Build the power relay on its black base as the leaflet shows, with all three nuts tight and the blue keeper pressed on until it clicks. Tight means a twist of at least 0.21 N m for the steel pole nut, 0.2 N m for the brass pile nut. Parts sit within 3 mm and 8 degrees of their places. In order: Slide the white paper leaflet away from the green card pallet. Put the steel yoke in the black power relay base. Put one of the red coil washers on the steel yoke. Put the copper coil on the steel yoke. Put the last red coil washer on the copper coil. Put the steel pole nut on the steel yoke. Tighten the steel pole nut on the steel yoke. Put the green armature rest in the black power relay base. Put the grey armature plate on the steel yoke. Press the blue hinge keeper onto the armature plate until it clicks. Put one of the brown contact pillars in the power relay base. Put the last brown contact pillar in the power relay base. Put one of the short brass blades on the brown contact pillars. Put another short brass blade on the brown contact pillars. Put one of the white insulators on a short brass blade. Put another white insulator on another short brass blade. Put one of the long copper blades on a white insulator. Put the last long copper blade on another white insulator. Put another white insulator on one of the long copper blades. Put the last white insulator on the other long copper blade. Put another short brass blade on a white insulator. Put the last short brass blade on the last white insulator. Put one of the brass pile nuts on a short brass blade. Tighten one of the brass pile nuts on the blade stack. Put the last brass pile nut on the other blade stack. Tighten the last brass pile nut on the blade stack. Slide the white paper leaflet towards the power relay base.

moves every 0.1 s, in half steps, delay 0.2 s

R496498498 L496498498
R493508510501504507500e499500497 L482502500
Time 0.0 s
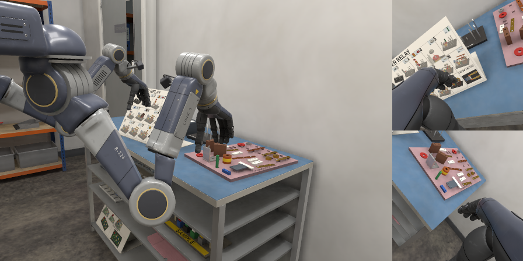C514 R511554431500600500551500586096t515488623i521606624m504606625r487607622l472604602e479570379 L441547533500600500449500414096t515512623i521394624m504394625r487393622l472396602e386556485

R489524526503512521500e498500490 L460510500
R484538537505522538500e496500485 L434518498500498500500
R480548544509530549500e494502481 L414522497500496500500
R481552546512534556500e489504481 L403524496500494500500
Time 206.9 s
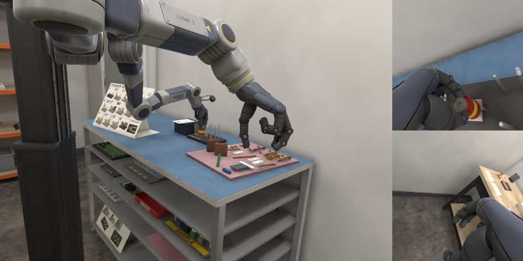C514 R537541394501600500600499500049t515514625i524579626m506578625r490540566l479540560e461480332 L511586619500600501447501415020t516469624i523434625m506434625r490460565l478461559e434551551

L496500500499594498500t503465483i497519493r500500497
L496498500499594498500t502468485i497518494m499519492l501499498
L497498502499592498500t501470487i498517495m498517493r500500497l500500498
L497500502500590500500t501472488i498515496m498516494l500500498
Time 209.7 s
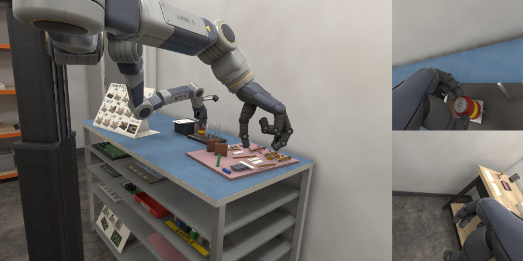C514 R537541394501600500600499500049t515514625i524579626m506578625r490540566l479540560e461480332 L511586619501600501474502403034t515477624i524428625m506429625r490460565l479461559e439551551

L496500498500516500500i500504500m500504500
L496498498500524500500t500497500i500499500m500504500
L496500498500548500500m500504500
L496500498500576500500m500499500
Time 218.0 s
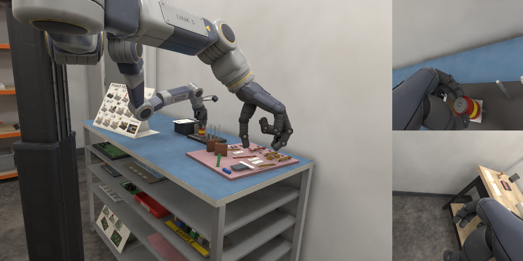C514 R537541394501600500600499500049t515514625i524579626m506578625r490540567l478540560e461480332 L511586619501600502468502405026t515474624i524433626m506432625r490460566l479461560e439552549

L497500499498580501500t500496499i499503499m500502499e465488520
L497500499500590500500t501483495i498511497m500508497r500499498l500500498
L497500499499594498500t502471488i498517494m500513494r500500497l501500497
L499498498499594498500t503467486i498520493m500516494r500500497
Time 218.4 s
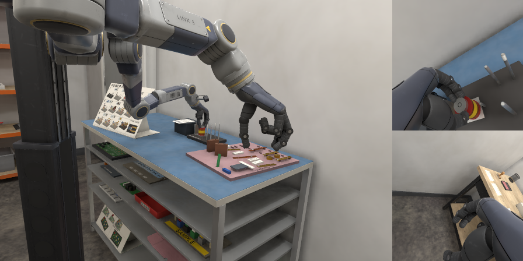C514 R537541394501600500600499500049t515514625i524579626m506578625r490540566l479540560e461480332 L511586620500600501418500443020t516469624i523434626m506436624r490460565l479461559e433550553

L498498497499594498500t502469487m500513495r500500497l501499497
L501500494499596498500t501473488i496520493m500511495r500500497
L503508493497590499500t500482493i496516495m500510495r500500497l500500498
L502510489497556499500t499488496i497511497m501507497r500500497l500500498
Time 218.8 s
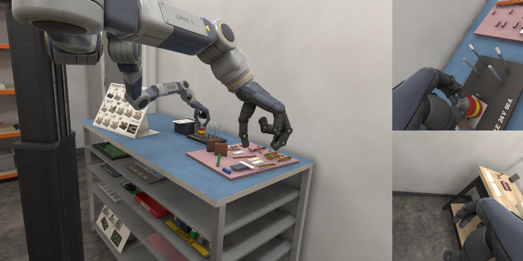C514 R537541394501600500600499500049t515514625i524579626m506578625r490540566l479540560e461480332 L510585621501600501400501501008t518461622i525437625m505439625r490460562l479460556e436538564

Lt497494498i498508498m501503498l500500498
Lt495498499i499506498m501499499r500499497l500499498
L498496497500500500500t495500500i499505499m501499500l500499498
Lm501499500
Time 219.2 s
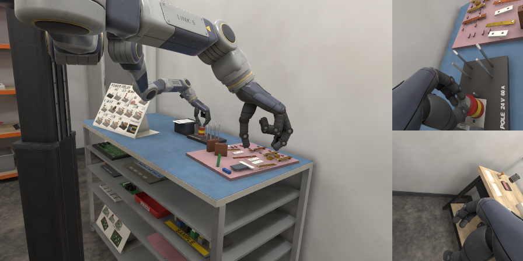C514 R537541394501600499600499500049t515514625i524579626m506578625r490540566l479540560e461480332 L511585622502600501403502525007t521462622i524438625m505441624r491460559l479460553e441533569

Lr499499498
Ll500499499
Lr499499499
L497500495r500499500
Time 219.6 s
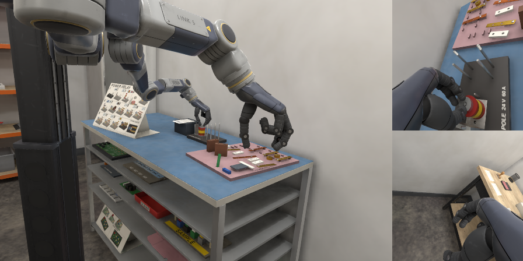C514 R537541394501600499600499499049t515514625i524579626m506578625r490540566l479540560e461480332 L511584622502600501403502525007t516462622i524439625m505441623r490459556l478459551e441532569

L495506489498494501500t499503500i499500499m501496500r500500501l500500501
L494512483497484502500t499510502i500494500m501492501r500501506l501502505
L493514485497452502500t500514502i500490500m500490501
L495512492497420502500t501515502i501488501m500492501l501502506
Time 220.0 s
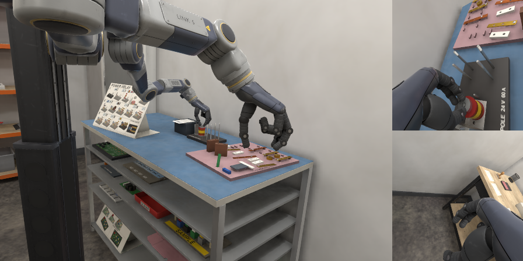C514 R537541394501600500600499500049t515514625i524579626m506578625r490540566l479540560e461480332 L511584620502600501402502519011t514464622i523439624m506437624r490459558l478459553e440535567

L496512493498406501500t502516503m500495501r500500502l500501504
L501502497500404500500t500507501i500497501r500500502
L501498497502404499500t500501500r500500502l500500502
R499500498 L499498498502404499500t500498500i500501500r500500502
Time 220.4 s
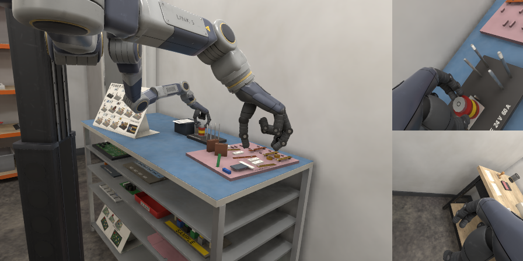C514 R537541394501600500600499500049t515514625i524579626m506578625r490540566l479540560e461480332 L511586619501600500415501447037t515480625i524428626m506428625r490459563l478461559e432548555

L499496498500404500500r500500502e527518476
L499496498500410500500
L499498498503444501500
hold
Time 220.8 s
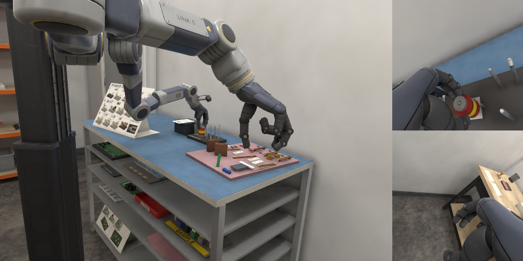C514 R538541394501600500600499500049t515514625i524579626m506578625r490540566l479540560e461480332 L511586619502600501462501408035t515478625i524429625m506428625r490459565l478461560e438553549

hold
L498498501
Lt500496500i500504500m500504500
L501498502t500495500i500505500m500505500
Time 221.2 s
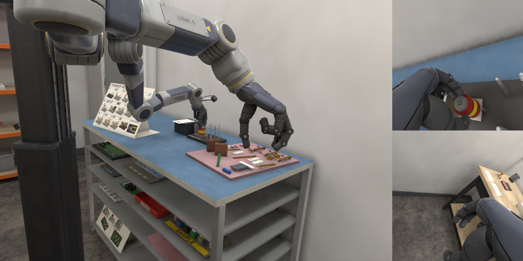C514 R537541394501600500600499500049t515514625i524579626m506578625r490540566l479540560e461480332 L511586619501600502469502405034t515478625i524429625m506428625r490459566l478461560e439553549

L500500504500502500500t500495500i500505500m500505500
Lt500495500i500499500m500505500
L497498499500502500500t500495500i500498500m500505500
L497498499500504500500t500495500m500505500
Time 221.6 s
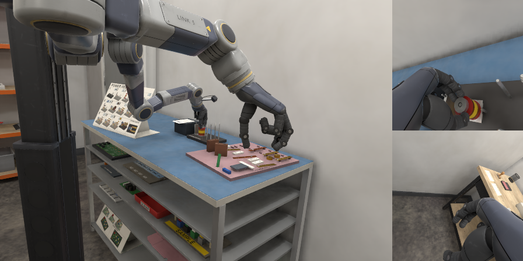C514 R538541394501600500600499500049t515514625i524579626m506578625r490540566l479540560e461480332 L511586620501600502468502405024t516472625i524432625m506434626r490459566l478461560e439552549

L499500498t500495498i499504499m500503498
L499500498500502500500t501484495i499510498m500507497r500500498l501500498
L499500498498504501500t502474490i498515496m499512494r500500497
Lt503472489i498514496m499514494l501500497
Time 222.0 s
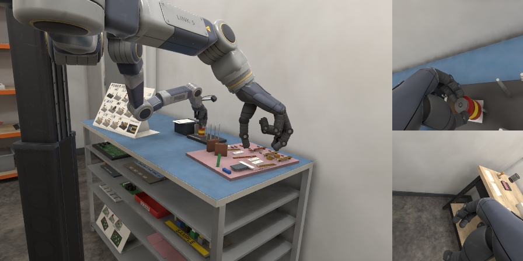C514 R537541394501600500600499500049t515514625i524579626m506578625r490540566l479540560e461480332 L511586620501600502467502406021t516470624i523433625m506435625r490459565l479461559e439552549

L499498498500502500500t502478492i499511497m499512495r500500497l501500497
Li499511497m500511496r500500497
Ll501500498
Lr500500497l500500498
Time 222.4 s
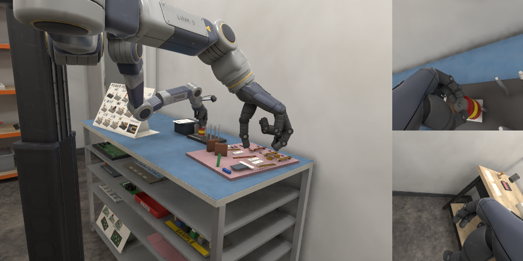C514 R538541394501600500600499500049t515514625i524579626m506578625r490540567l478540560e461480332 L511586620500600501465501406018t516469624i524434625m505436625r490460561l479461556e439552549

hold
L499498498500502500500r500499497l500500498
L499498498500512500500l500499498
L499498498500524500500
L497500499499528498500r499499499
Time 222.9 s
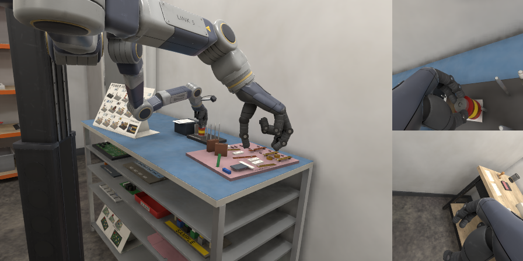C514 R538541394501600500600499500049t515514625i524579626m506578625r490540567l478540560e461480332 L511586620500600501461501408018t516469624i524434625m506436625r490459558l478461553e438552549

L497500499499530498500
L499500498500530500500t499476491i498513496m500512495r499499499l501499499e485494510
L500500500500528500500t498473489i497515495m500513494r500499499
L502500499500528500500t497470487i497516495m500514494r500499499
